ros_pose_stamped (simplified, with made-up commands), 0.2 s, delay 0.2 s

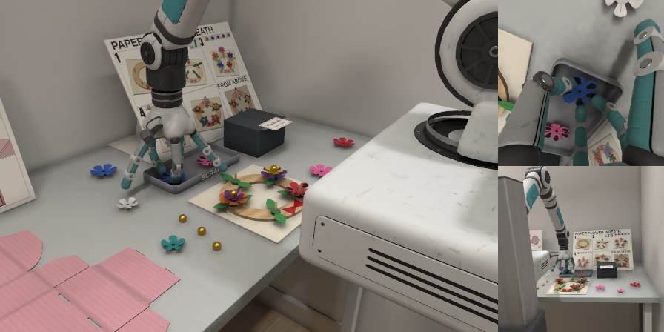R 619 -51 26, 0 0 -100, 87 -50 0, 35, tips 0 -25 147, 99 -32 140, 15 20 147, -16 21 147, -104 -34 137. Base. Camera 16 496 442, 53 -72 -45, -80 -60 3
pose: {position: {x: 0.6187, y: -0.0506, z: 0.0265}, orientation: {x: -0.866, y: -0.501, z: -0.001, w: 0.001}}
gripper: {position: 0.0352}
thumb: {thumb_x: 0.0000, thumb_y: -0.0255, thumb_z: 0.1466}
index: {index_x: 0.0989, index_y: -0.0322, index_z: 0.1399}
middle: {middle_x: 0.0149, middle_y: 0.0200, middle_z: 0.1468}
ring: {ring_x: -0.0157, ring_y: 0.0213, ring_z: 0.1465}
little: {little_x: -0.1036, little_y: -0.0338, little_z: 0.1373}
base: {forward: 0.0000, left: 0.0000, turn_left: 0.000}

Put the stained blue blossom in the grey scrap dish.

pose: {position: {x: 0.6187, y: -0.0506, z: 0.0263}, orientation: {x: -0.866, y: -0.501, z: 0.000, w: 0.001}}
gripper: {position: 0.0619}
thumb: {thumb_x: 0.0000, thumb_y: -0.0371, thumb_z: 0.1465}
index: {index_x: 0.1120, index_y: -0.0367, index_z: 0.1301}
middle: {middle_x: 0.0243, middle_y: 0.0331, middle_z: 0.1468}
ring: {ring_x: -0.0227, ring_y: 0.0313, ring_z: 0.1462}
little: {little_x: -0.1119, little_y: -0.0360, little_z: 0.1300}
